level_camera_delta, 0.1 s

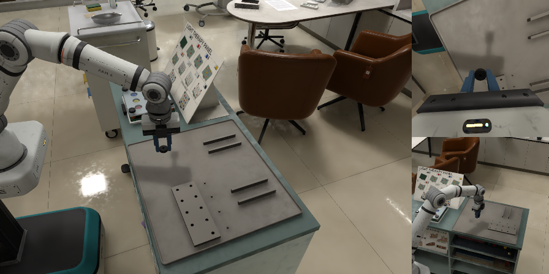R -129 661 693, -1 100 0, 99 1 16, 26. Base. Camera 781, 1 66 75, 100 -1 0

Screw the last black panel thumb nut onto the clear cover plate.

R493500552501477500474 B500500500
